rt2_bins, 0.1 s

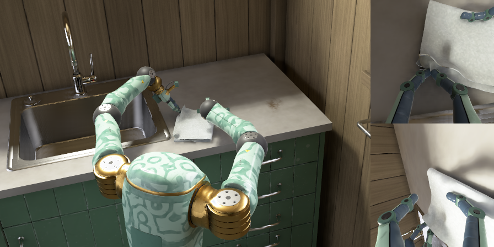R 591 184 947, 73 47 -50, -42 -27 -87, 36, tips 0 -24 97, 0 23 97. L 566 292 937, 32 -47 -82, -82 -57 0, 0, tips 0 3 97, 0 -5 99. Camera -764 -604 1856, 71 47 -52, 51 -86 -7

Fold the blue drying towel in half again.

0 128 128 128 128 128 128 144 128 128 128 128 128 128 128 127 133 128 128 128 255 128 128 128 128 128 128
